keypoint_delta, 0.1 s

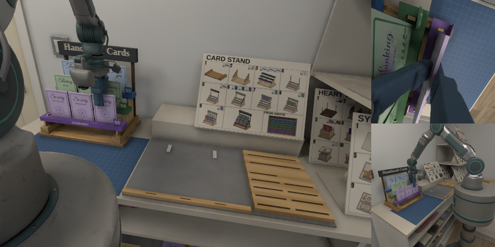R -303 313 755, 1 100 0, -13 0 -99, 3. Base. Camera 478, 4 45 89, 100 -8 0

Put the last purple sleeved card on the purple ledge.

R500504500500501496501501505 B500500500
